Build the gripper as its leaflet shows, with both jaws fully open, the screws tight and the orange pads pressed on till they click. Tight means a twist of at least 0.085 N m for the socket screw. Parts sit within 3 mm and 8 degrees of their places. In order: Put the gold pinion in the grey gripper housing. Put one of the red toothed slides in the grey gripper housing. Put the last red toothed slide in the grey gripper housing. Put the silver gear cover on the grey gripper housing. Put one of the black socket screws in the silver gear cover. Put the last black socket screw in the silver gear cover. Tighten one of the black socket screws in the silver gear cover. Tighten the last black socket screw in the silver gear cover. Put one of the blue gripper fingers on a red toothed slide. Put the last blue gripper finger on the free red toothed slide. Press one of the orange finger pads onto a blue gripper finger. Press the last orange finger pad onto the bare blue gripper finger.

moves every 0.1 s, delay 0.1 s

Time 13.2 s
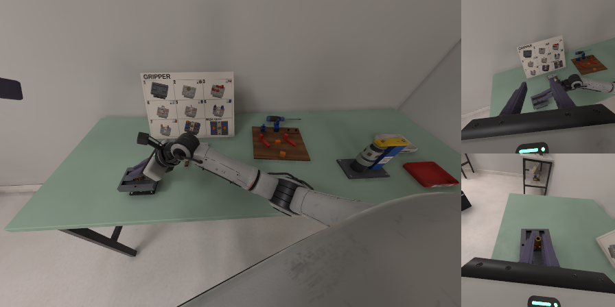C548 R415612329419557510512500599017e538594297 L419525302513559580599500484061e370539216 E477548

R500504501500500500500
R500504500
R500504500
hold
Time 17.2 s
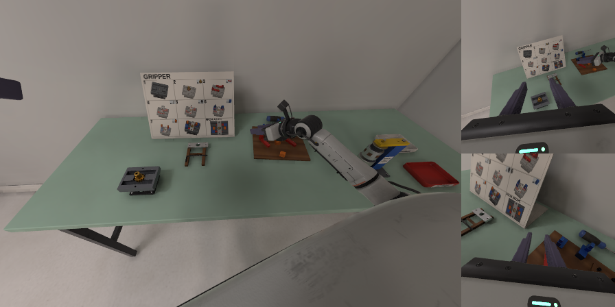C548 R531613390456558569584500554034e601590283 L419525302513559580599500484061e370539216 E477548

R515512507500504500500
R506509503501502500497
hold
hold
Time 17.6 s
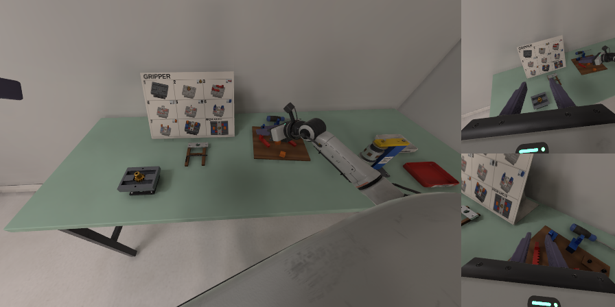C548 R537617393459557571587501550038e603590281 L419525302513559580599500484061e370539216 E477548

hold
hold
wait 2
R500508500500500499492
R500516500500500499486
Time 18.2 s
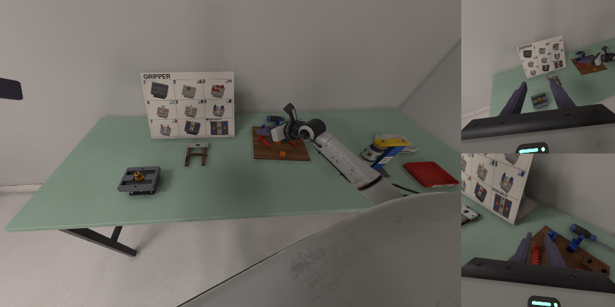C548 R537617393459557571587500550035e602591281 L419525302513559580599500484061e370539216 E477548

R500518500
R500514500500501500500
R500509500
hold
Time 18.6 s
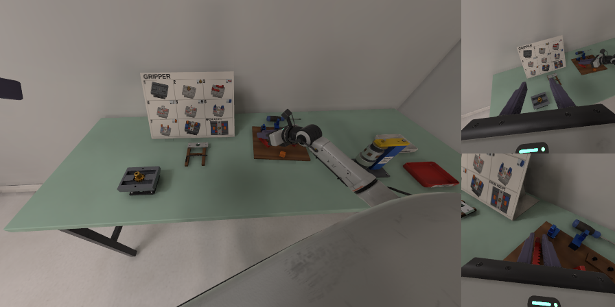C548 R537623393460558571587500549021e601593280 L419525302513559580599500484061e370539216 E477548

R500500500
R500500500500500500479
hold
R500500500
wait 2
